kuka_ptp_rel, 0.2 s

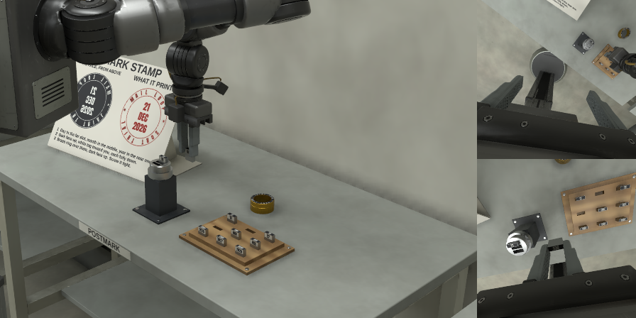R joints 99 46 -118 135 -70 -10 18, 372 -296 192, 0 0 -100, -39 -92 0, 24. L joints 146 -3 -96 111 -54 47 -143, 313 -50 510, 0 0 -100, 0 -100 0, 110. Torso joints 895. Camera -1116 -1026 890, 85 35 -40, 38 -92 1

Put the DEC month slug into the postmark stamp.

R: PTP_REL {A1 0.22, A2 -5.01, A3 1.80, A4 -0.86, A5 -0.39, A6 1.71, A7 4.42}
R: GRIP(21.4)
